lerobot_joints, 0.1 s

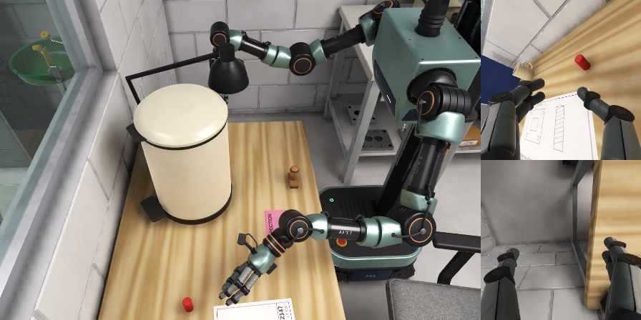R joints 58 0 58 0 -116 -90, 657 -237 102, 0 0 -100, 0 100 0, 126, tips 0 -75 146, 12 74 147, -12 74 147. L joints 13 41 90 -1 -51 83, 643 589 93, 74 52 -43, 7 -70 -71, 50, tips 0 34 145, 12 -33 147, -12 -33 147. Torso joints 587. Camera 605 971 985, 0 -68 -73, -100 3 -2
{"right_j1.pos": 57.6, "right_j2.pos": 0.0, "right_j3.pos": 58.0, "right_j4.pos": -0.1, "right_j5.pos": -115.5, "right_j6.pos": -90.0, "right_grip.pos": 100, "right_thumb_x.pos": 0.0, "right_thumb_y.pos": -74.9, "right_thumb_z.pos": 145.6, "right_index_x.pos": 11.5, "right_index_y.pos": 73.6, "right_index_z.pos": 146.7, "right_middle_x.pos": -11.5, "right_middle_y.pos": 73.6, "right_middle_z.pos": 146.7, "left_j1.pos": 13.1, "left_j2.pos": 40.9, "left_j3.pos": 89.9, "left_j4.pos": -0.5, "left_j5.pos": -51.1, "left_j6.pos": 83.4, "left_grip.pos": 39, "left_thumb_x.pos": 0.0, "left_thumb_y.pos": 34.1, "left_thumb_z.pos": 145.5, "left_index_x.pos": 11.5, "left_index_y.pos": -32.7, "left_index_z.pos": 146.9, "left_middle_x.pos": -11.5, "left_middle_y.pos": -32.7, "left_middle_z.pos": 146.9, "t1.pos": 586.7}

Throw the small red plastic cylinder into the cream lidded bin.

{"right_j1.pos": 57.5, "right_j2.pos": 0.0, "right_j3.pos": 58.1, "right_j4.pos": -0.1, "right_j5.pos": -115.6, "right_j6.pos": -90.0, "right_grip.pos": 100, "right_thumb_x.pos": 0.0, "right_thumb_y.pos": -74.9, "right_thumb_z.pos": 145.6, "right_index_x.pos": 11.5, "right_index_y.pos": 73.6, "right_index_z.pos": 146.8, "right_middle_x.pos": -11.5, "right_middle_y.pos": 73.6, "right_middle_z.pos": 146.8, "left_j1.pos": 16.7, "left_j2.pos": 40.7, "left_j3.pos": 88.0, "left_j4.pos": 6.3, "left_j5.pos": -54.2, "left_j6.pos": 86.0, "left_grip.pos": 40, "left_thumb_x.pos": 0.0, "left_thumb_y.pos": 34.2, "left_thumb_z.pos": 145.5, "left_index_x.pos": 11.5, "left_index_y.pos": -33.0, "left_index_z.pos": 147.0, "left_middle_x.pos": -11.5, "left_middle_y.pos": -33.0, "left_middle_z.pos": 147.0, "t1.pos": 586.7}
